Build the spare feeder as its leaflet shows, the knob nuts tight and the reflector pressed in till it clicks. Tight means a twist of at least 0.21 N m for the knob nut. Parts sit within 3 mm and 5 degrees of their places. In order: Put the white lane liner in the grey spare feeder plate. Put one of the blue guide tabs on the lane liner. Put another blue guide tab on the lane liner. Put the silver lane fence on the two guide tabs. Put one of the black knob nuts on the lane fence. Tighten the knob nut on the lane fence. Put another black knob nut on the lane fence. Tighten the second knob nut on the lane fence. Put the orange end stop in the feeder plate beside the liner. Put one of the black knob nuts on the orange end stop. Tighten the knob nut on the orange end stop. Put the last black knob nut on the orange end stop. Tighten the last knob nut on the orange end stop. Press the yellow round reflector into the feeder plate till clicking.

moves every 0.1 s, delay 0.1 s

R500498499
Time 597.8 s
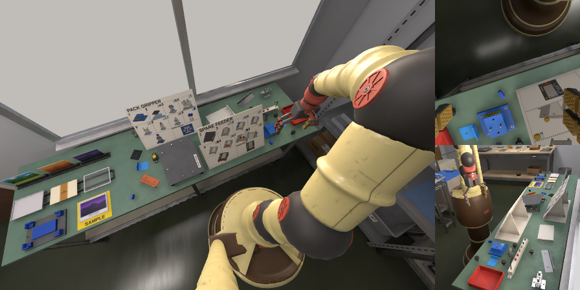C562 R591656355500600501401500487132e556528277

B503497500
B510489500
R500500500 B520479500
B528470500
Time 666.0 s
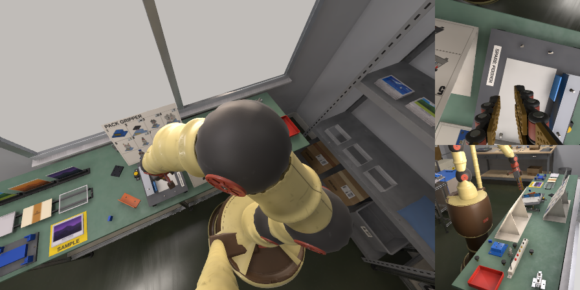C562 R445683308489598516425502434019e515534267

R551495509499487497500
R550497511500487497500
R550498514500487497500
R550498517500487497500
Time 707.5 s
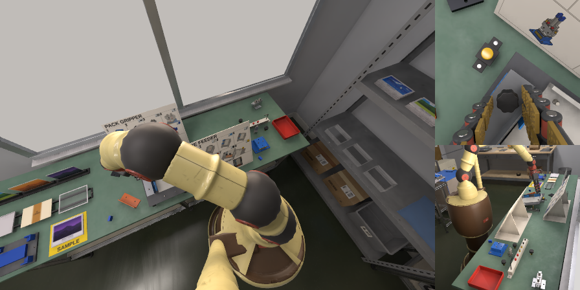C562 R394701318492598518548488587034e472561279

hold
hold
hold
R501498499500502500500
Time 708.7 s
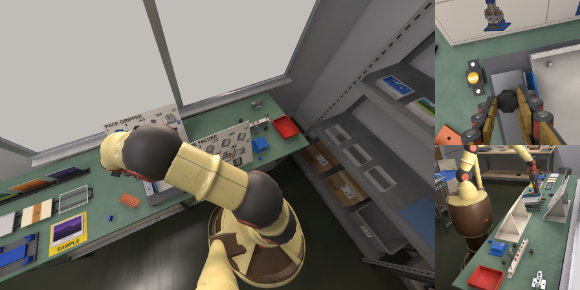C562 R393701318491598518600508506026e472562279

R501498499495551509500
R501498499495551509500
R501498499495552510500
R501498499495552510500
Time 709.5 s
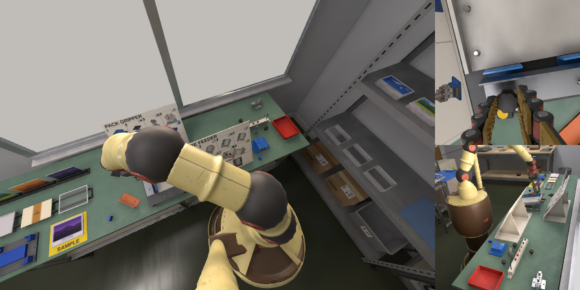C562 R394701318491598519507520402026e474563278

R501498498495552510500
R501498498495552510500
R501498498495551510500
R501499498495551510500
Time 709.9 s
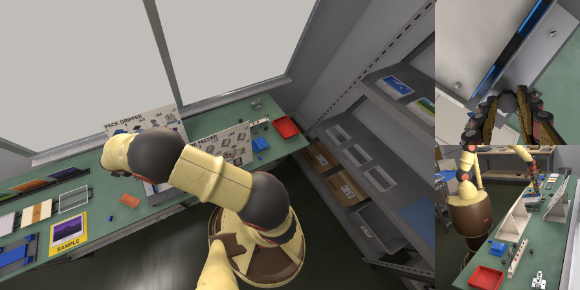C562 R394701318491598520436510424026e474564278

R501499499495552510500
R501499499495552510500
R500498499495552510500
R500498498496551510500
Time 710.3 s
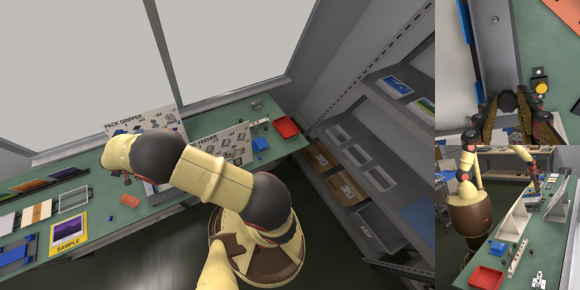C562 R393701318492598520401494489026e474565278

R500498499496551510500
R500498499496552510500
R500498498495552511500
R500498498496550510500
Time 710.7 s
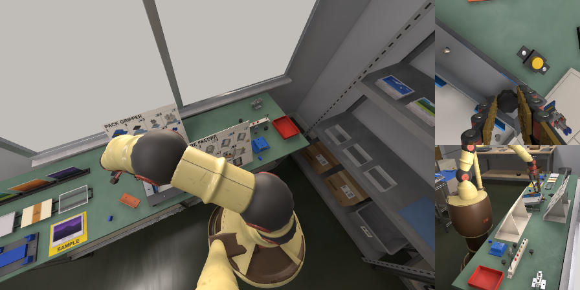C562 R393701318493598519422482560026e475566278

R500498498496544509500
R500498498497535507500
R500498498498520505500
hold
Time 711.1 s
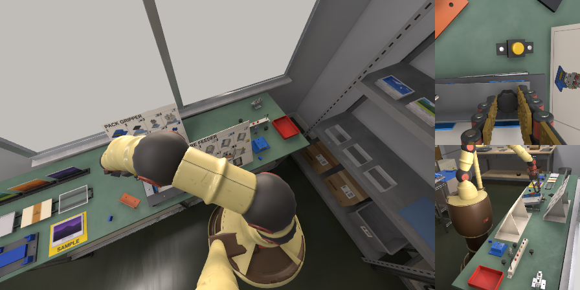C562 R393701318493598519470480593026e475566277

hold
hold
R500498498500499500514
R500498498500499500512
hold
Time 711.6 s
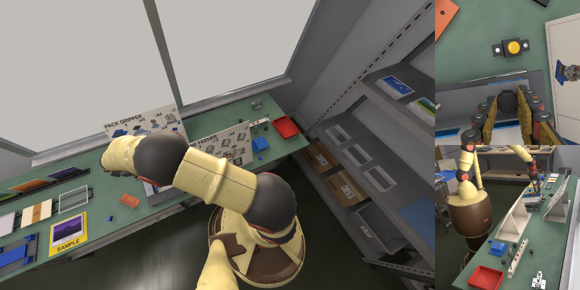C562 R393701318493598519473480594026e475566277

Re501507500
hold
hold
R502497500
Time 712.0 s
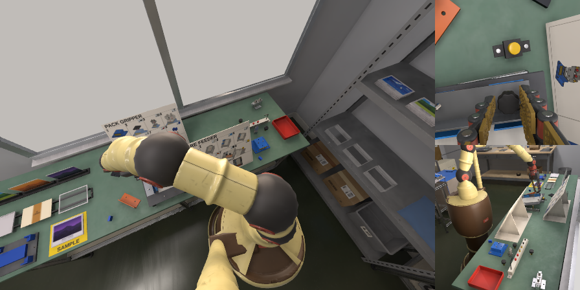C562 R393701318493598519472480594038e476567277

hold
R502497500500496500500
R502495499501489498500
R502494499502476495500
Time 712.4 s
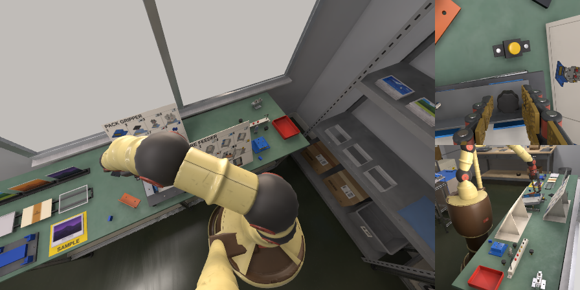C562 R394701318492598519468480593038e476566277

R501496498504460493500
R501498499505450491500
R501498499505447490500
R501498499504447489500
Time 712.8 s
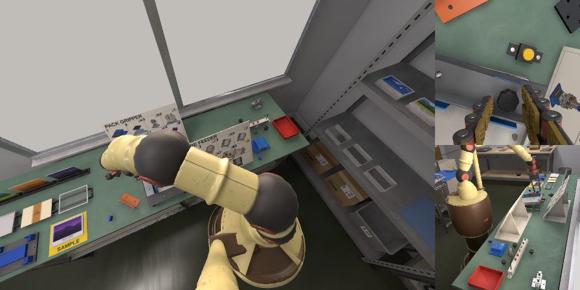C562 R394700318492598520420482557038e476565277

R502498499504446489500
R501498499505446490500
R501499499505446490500
R501498499505447490500
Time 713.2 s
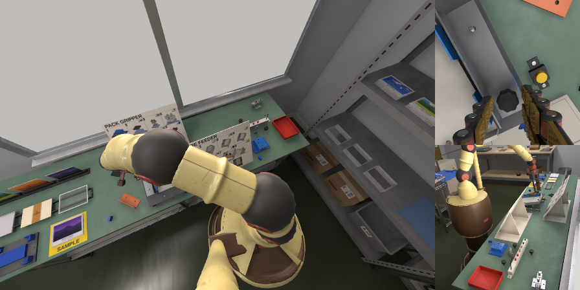C562 R394700318492598520402495482038e475564277

R501498499505447490500
R501498499505446490500
R501498499505446489500
R501499499505447489500
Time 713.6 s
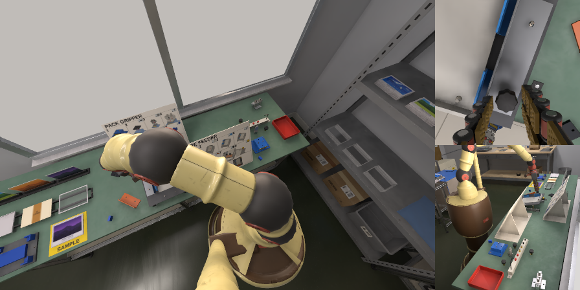C562 R394700318491598520444511418038e475563278

R501499499504447490500
R501498500504446490500
R501497500505446490500
R501497499505446490500
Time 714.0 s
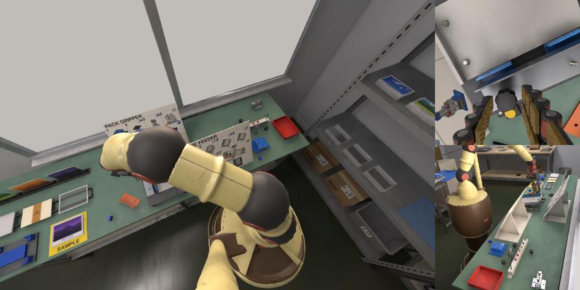C562 R394700318491598519520520404038e474563278

R501497499505446490500
R501498499505447490500
R501499500505447490500
R502499500505446490500
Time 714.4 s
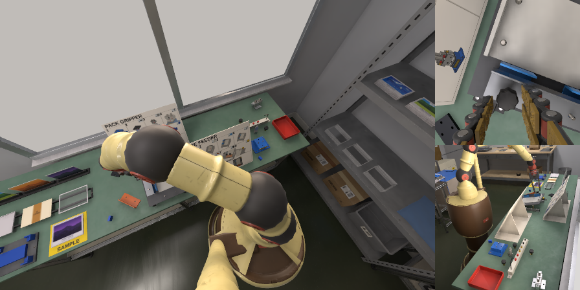C562 R393700318491598518584517448038e473562278

R502498500505446490500
R501497499505447490500
R501497499505447489500
R501498499505446489500
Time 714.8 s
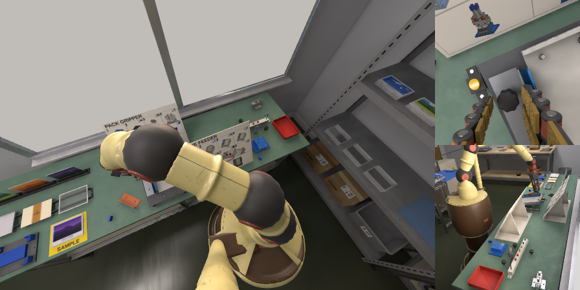C562 R394700318491598518597504524038e473561278

R501498499504446490500
R501500499504454491500
R501501499503468494500
R501501499502482497500
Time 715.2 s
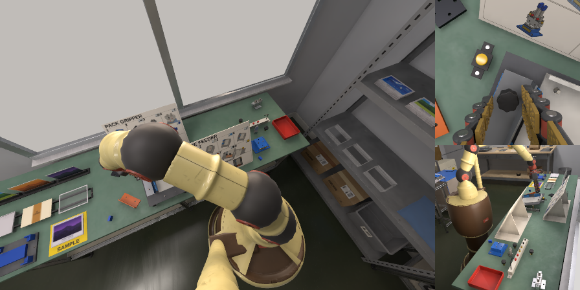C562 R393701318492598519557489581038e472561279

R502500499500493499500
R502499499500498500500
hold
R501498499500500500479
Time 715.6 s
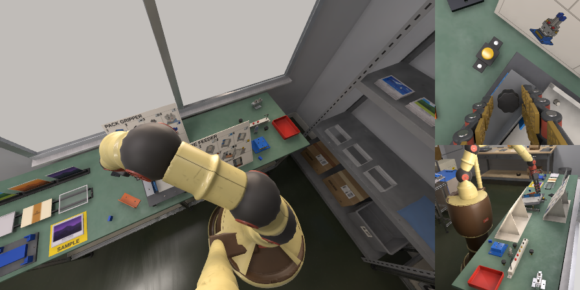C562 R394701318492598518548488587038e472561279

hold
hold
hold
hold
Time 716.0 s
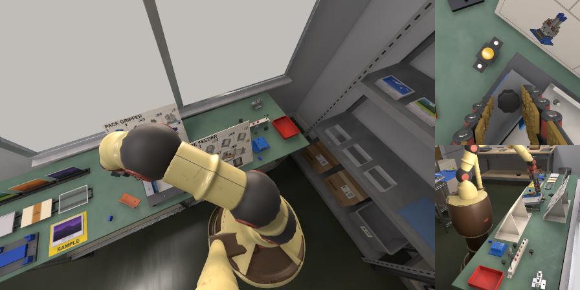C562 R394701318492598518548488587038e472562279

hold
hold
hold
hold
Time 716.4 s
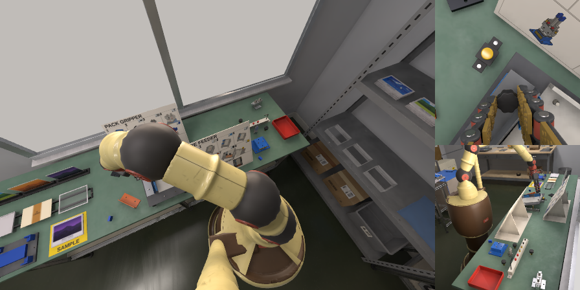C562 R394701318492598518548488587027e472562279

hold
R501498499500507502500
R501498499498520504500
R501498499497533507500
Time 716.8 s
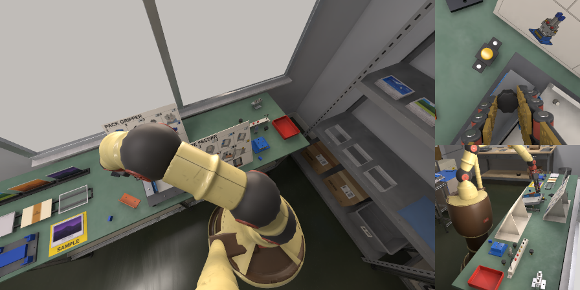C562 R394701318492598518554489583026e472562279

R501497499496544508500
R501497499496550510500
R502497499496551510500
R502497499496551510500
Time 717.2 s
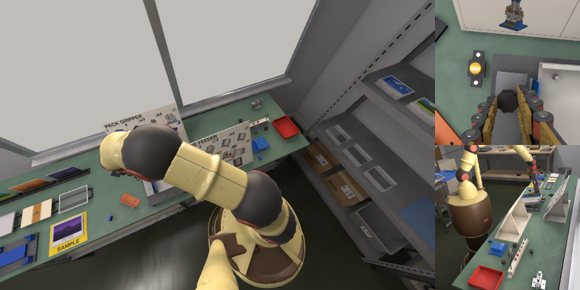C562 R394701318492598518594502533026e473562278

R502498499495552510500
R502498499495552510500
R502497499495552510500
R501497499495551510500
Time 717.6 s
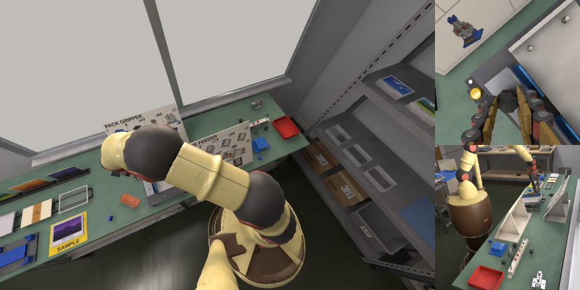C562 R394701318491598518590516460026e473562278

R501497499495551510500
R501497499495552510500
R501497499495552510500
R501497498495552510500
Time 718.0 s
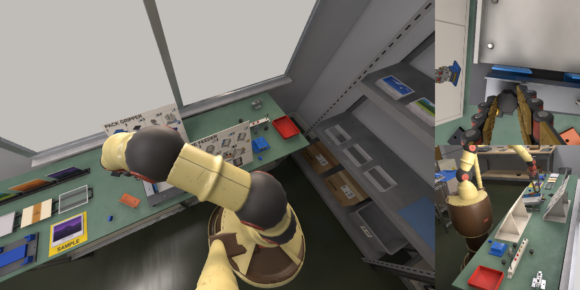C562 R394701318491598519526521406026e474563278

R501497498495552510500
R501497498495551510500
R501497498495551510500
R501497498495552510500
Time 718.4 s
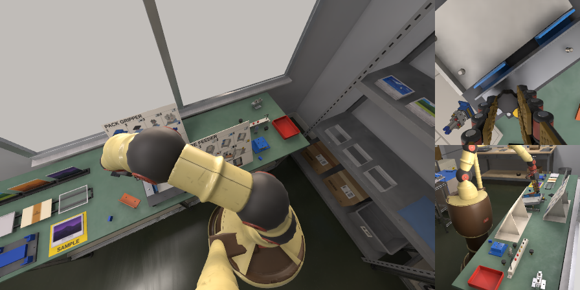C562 R394701318491598520461515409026e474564278

R501497499495552510500
R501497498495552510500
R501497498495552510500
R501497498495553511500
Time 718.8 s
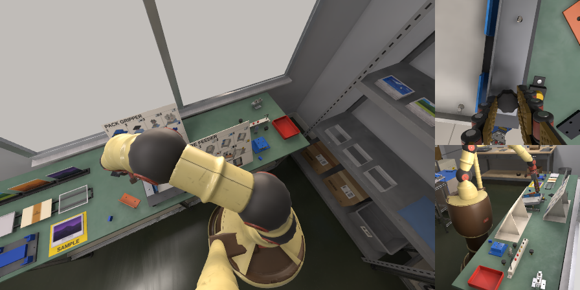C562 R394701318492598519408500460027e474565278

R501497498496553511500
R501498498496553510500
R501498498495553510500
R501498499495553510500
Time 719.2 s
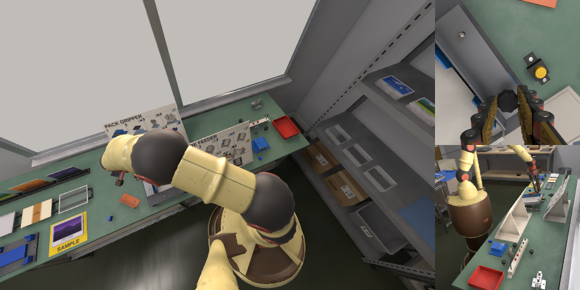C562 R394701318492598520407485535027e475565277

R501498498495552510500
R501499498496548510500
R501499499496541508500
R501499499497528506500
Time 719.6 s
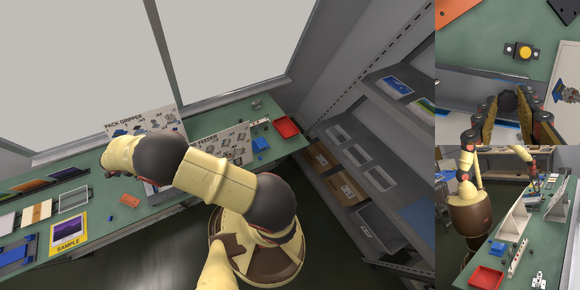C562 R394701318492598519455479587027e475566277

R501499499499514503500
hold
hold
R502499499500501500515
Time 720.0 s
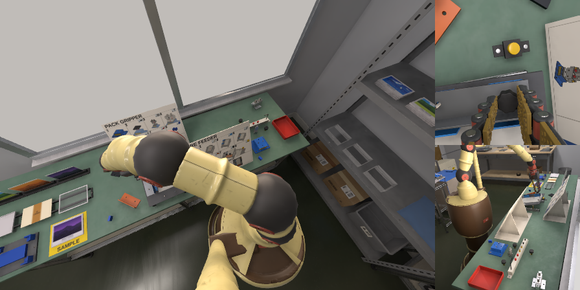C562 R393701318492598519472480594026e476566277

R502499499500501500510
hold
hold
hold
hold
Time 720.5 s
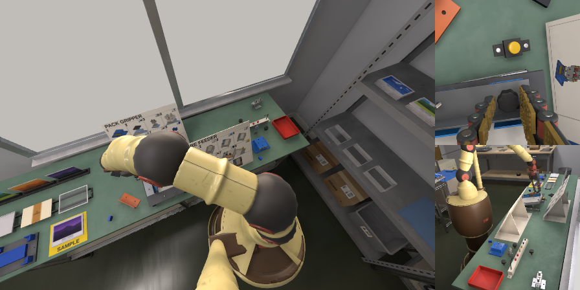C562 R394701318493598519472480594038e476566277

R501498499500498500500
R501498499501485497500
R501498499502471495500
R501498499503464493500
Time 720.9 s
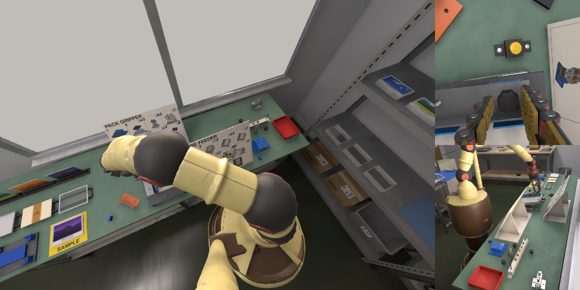C562 R394701318493598519459480589036e476566277

R501499500503465493500
R501500500502478496500
R501502501501492499500
R501502500
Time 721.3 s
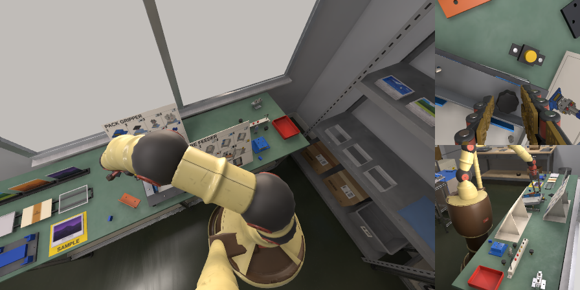C562 R394702318492598519426482565036e475566278

R501501500
hold
R501499499
R501498499500500500481
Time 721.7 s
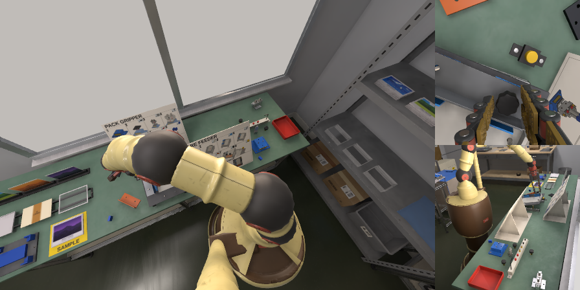C562 R393703319492598519426482565036e475567278

hold
hold
hold
hold
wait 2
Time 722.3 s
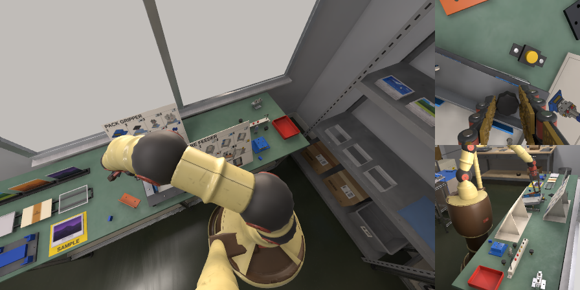C562 R393703319492598519426482565028e474567278

hold
hold
hold
R501498499500508502500
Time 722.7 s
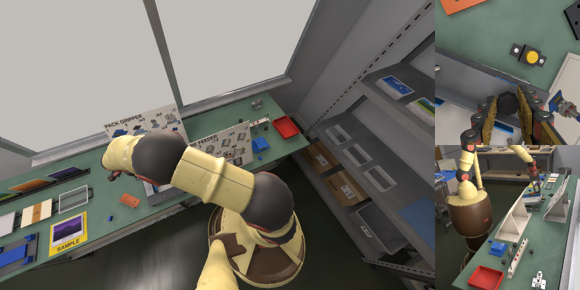C562 R393703319492598519426482564027e474567278

R501498499499514503500
R501498499499511502500
R500498499499506501500
hold
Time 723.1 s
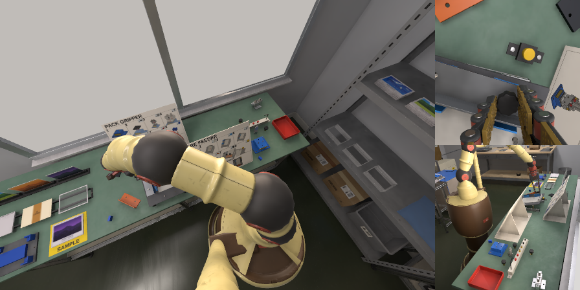C562 R393703319493598519434481573027e474567278

R501498499500501501500
Re499509499
hold
hold
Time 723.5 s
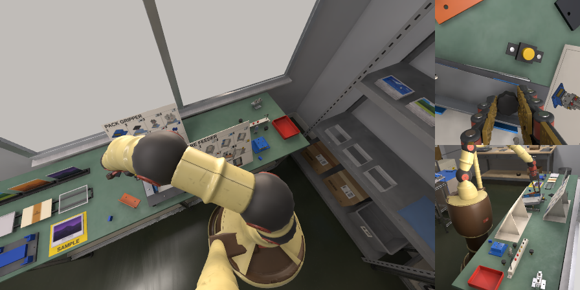C562 R393703318493598519435481574027e475567278

R501498499500506502500
R501498499499513503500
R501498499498519504500
R501498499498522504500
